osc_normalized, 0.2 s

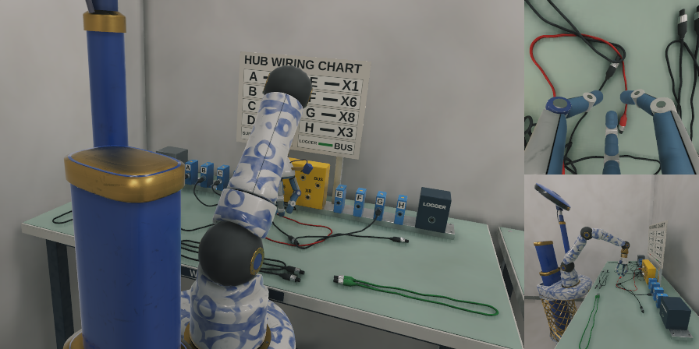R 500 150 82, -10 -22 -97, -86 51 -2, 28, tips 0 -22 147, 19 11 146, -19 11 147. Base. Camera -491 -396 545, 81 50 -31, 54 -84 6

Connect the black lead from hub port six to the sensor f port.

[0.000, 0.003, -0.070, 0.011, 0.027, 0.087, 0.60, 0.000, 0.000, 0.000, 0.000, 0.000, 0.000, 0.000, 0.000, 0.000, 0.000, 0.000, 0.000]
